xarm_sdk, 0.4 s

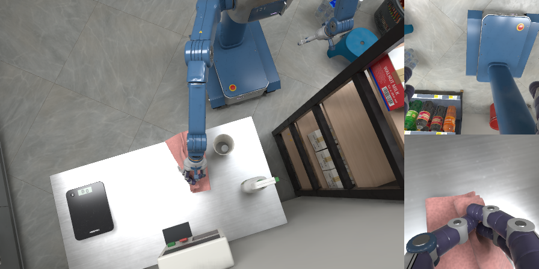R 776 -511 73, 52 -22 -83, -23 -97 11, 0, tips 0 -1 144, 12 2 146, -12 12 146. L 307 225 34, -25 0 -97, 0 -100 0, 126, tips 0 75 145, 12 -74 147, -12 -74 147. Camera 832 -490 1396, -17 5 -98, 29 96 0
right.set_servo_cartesian([776.0, -510.5, 73.0, 172.2, -33.6, -8.9])
right.set_gripper_position(0)
right.move_thumb(0.0, -1.4, 144.4)
right.move_index(11.5, 2.5, 146.4)
right.move_middle(-11.5, 12.4, 146.0)
left.set_servo_cartesian([307.4, 224.5, 33.8, -180.0, 14.2, 0.0])
left.set_gripper_position(850)
left.move_thumb(0.0, 75.1, 145.4)
left.move_index(11.5, -74.1, 146.5)
left.move_middle(-11.5, -74.1, 146.5)

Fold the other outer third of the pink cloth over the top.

right.set_servo_cartesian([780.7, -479.5, 43.5, 173.6, -31.5, -7.3])
right.move_thumb(0.0, 8.4, 139.0)
right.move_index(11.5, -6.5, 141.9)
right.move_middle(-11.5, 4.6, 142.7)
left.set_servo_cartesian([307.3, 224.5, 33.7, -180.0, 14.2, 0.0])
